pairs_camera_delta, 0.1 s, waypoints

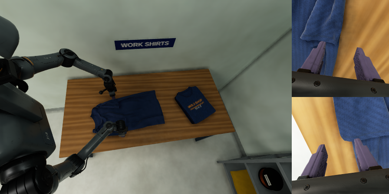R -191 295 1145, -6 44 89, -11 -89 44, 55. L -309 -17 1287, -6 44 90, -33 -86 40, 57. Base. Camera 1271, 8 -44 -89

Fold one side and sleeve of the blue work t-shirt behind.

R: position x=-1 y=+1 z=+2 rotation rx=+0.1 ry=+0.0 rz=+0.0 grip=+3 | L: position x=+0 y=+1 z=+2 rotation rx=+0.3 ry=-0.1 rz=-0.1 grip=-4
